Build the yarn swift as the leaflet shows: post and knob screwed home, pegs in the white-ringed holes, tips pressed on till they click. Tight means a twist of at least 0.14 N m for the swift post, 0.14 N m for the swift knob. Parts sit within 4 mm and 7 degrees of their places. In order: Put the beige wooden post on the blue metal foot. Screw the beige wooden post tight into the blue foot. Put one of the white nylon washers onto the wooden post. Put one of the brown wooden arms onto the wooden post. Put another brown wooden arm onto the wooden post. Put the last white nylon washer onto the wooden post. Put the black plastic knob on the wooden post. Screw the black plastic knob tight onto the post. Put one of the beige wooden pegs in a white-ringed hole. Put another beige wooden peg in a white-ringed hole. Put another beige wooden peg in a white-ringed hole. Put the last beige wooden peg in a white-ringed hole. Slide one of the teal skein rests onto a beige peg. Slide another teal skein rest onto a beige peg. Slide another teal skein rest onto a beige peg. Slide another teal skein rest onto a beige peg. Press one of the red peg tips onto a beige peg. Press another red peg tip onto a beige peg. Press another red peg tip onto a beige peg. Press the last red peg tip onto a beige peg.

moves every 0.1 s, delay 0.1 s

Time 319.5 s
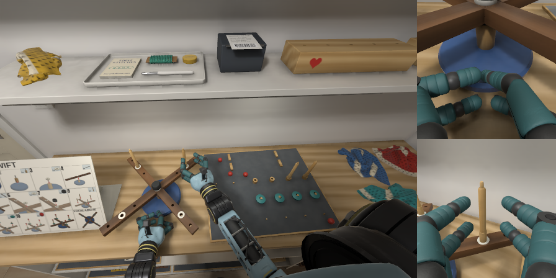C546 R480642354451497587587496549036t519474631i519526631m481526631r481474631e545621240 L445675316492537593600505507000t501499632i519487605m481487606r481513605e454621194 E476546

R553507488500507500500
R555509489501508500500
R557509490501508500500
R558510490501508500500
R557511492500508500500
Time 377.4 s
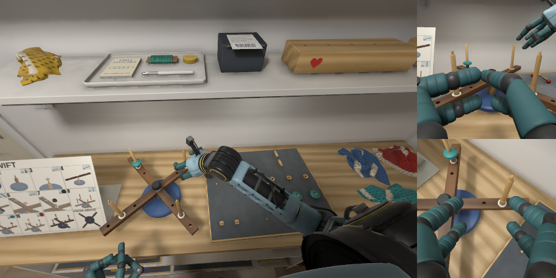C546 R481630341446565553569498572053t519465631i519535631m481535631r481465631e570617279 L437634278500481598600503501000t501500633i519487605m481487606r481513605e440601158 E476546

R555520497500509499500
R555521497500508500500
R555521496500508500500
R555522496500509499500e538478467
R554521496501509499500
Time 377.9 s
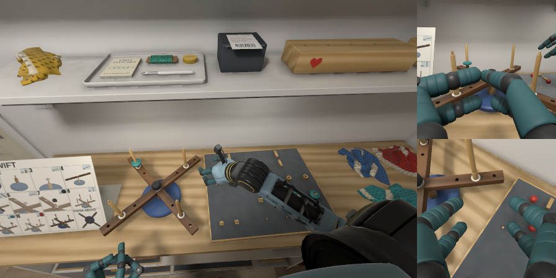C546 R502638340452566558576498565053t519465631i519535631m481535631r481465631e587611267 L437634278500481598600503501000t501500633i519487605m481487606r481513605e440601158 E476546

R554520496501509499500
R556519496500510499500
R558517496500510499500
R562516495500511499500
R565516494500511499500e519469461
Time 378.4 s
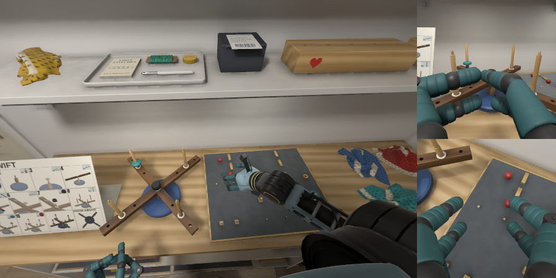C546 R524645338460566564584498555053t519465631i519535631m481535631r481465631e599602254 L437634278500481598600503501000t501500633i519487605m481487606r481513605e440601158 E476546

R568516493500511499500
R569516493500511499500
R568517494500511499500
R566518495501512499500e506476473
R562519495501512499500
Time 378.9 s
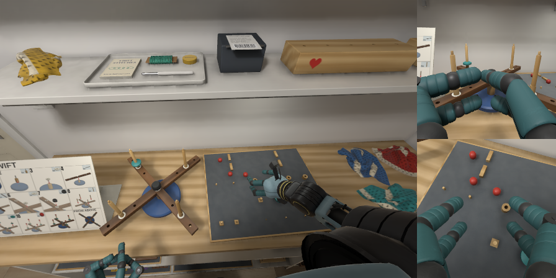C547 R554652335469566568590498543053t519465631i519535631m481535631r481465631e610591239 L441635278500481598600503500000t501500633i519487605m481487606r481513605e444602158 E476546

R556521496501512499500
R548522496500511500500
R540525497500511500500
R529527498500511500500
R519531499500510499500
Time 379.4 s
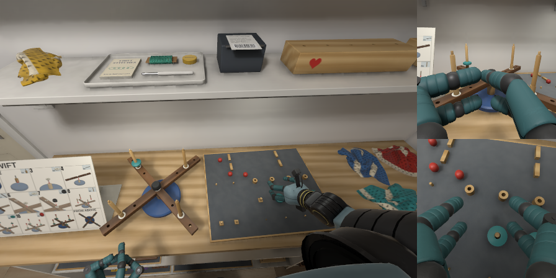C547 R573660334478566572595498531053t519465631i519535631m481535631r481465631e610586232 L441635278500481598600503500000t501500633i519487605m481487606r481513605e444602158 E476546

R509535499500509499500
R503538499500508499500
R500534499
R499526500500504500500
R499516500
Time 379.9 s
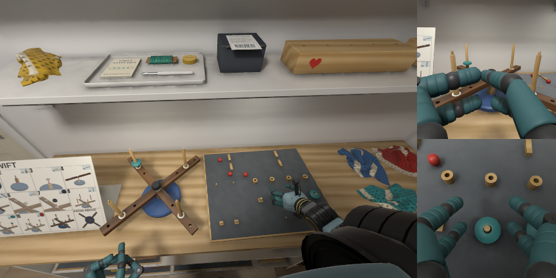C547 R578674333487565575598497519053t519465631i519535631m481535631r481465631e602596229 L441635278500481598600503500000t501500633i519487605m481487606r481513605e444602158 E476546

hold
hold
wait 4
R498500500
hold
hold
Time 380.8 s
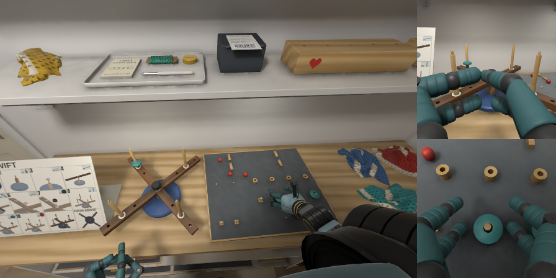C547 R578677333488566575598498517053t519465631i519535631m481535631r481465631e599599229 L441635278500481598600503500000t501500633i519487605m481487606r481513605e444602158 E476546

hold
hold
R501501500
R502502500
R502502501
hold
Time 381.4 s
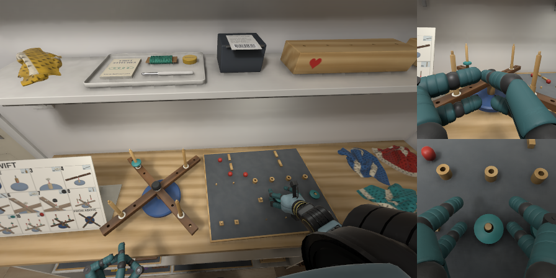C547 R578677333488565575598498517053t519465631i519535631m481535631r481465631e599599229 L441635278500481598600503500000t501500633i519487605m481487606r481513605e444602158 E476546

hold
R500500500
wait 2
Rt500512500i500489500m500488500r500511500
Rt500503499i500495499m500495499r500505499
Rt500504500i500496500m500496500r500504500
